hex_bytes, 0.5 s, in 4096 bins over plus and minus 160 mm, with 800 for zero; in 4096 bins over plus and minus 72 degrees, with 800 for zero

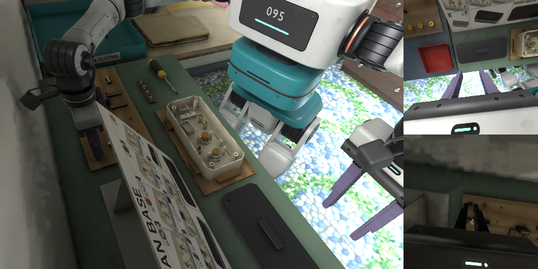R -217 542 420, 0 100 0, -47 0 88, 17. L 273 394 194, 0 100 0, -47 0 88, 50. Base. Camera 583, 7 74 67, 100 -9 0

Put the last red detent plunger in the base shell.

8087FE89D800800800DE98008008008008008009C3800800800
